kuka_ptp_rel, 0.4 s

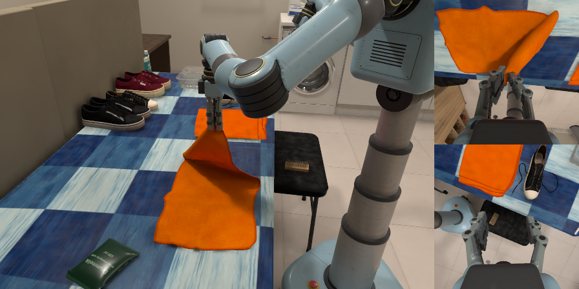R joints 47 5 74 29 -108 -61, 620 -190 1049, 17 40 -90, 94 -35 3, 75. L joints -9 64 119 63 -98 73, 311 443 959, -6 3 -100, 73 -68 -7, 3. Torso joints 533. Camera -406 968 1391, 70 -52 -49, -59 -81 1

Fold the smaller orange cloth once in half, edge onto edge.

L: PTP_REL {A1 -13.33, A2 10.03, A3 -1.73, A4 2.20, A5 4.74, A6 0.07}
L: GRIP(0.0)
